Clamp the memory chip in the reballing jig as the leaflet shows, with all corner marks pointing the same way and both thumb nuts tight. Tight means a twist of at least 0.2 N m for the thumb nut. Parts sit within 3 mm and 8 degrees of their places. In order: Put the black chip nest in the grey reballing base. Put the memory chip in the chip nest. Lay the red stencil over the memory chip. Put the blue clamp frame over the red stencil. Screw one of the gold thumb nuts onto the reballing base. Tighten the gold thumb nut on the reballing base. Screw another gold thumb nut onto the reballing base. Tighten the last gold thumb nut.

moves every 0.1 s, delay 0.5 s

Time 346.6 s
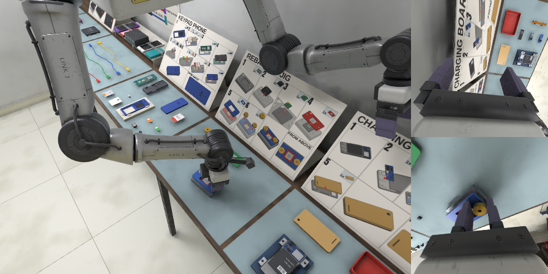C547 R505673362499600500524500403029e429602348 L612603357523593471421500438094e555596429

hold
hold
hold
hold
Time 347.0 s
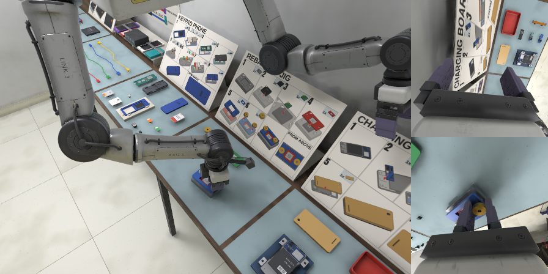C547 R505673362499600500524500403024e429602348 L612603357523593471421500438094e555596429

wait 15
R500500500500508500500
R500500500500523500500
R500500500500536500500
R500500500500542500500
R500500500499542500500
R500500500499542500500
R500500500500542500500
R500500500500542500500
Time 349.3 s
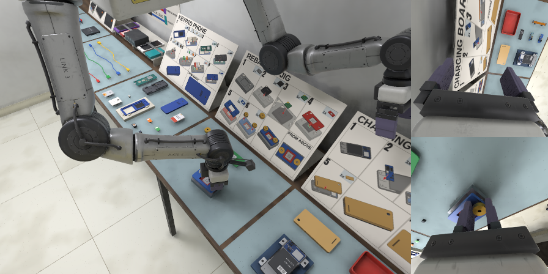C547 R505673362499600500504500400024e428604352 L612603357523593471421500438094e555596429

R500500500499542500500
R500500500499542500500
R500500500500542499500
R500500500500542499500
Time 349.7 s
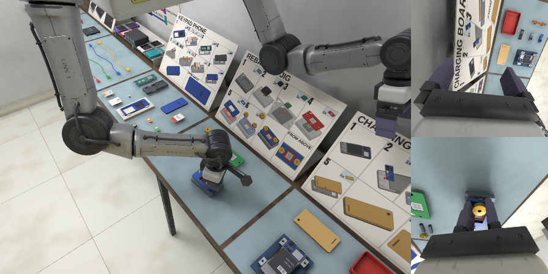C547 R505673362499600500441500420024e426608361 L612603357523593471421500438094e555596429

R500500500500542500500
R500500500500542500500
R500500500499542500500
R500500500499541500500
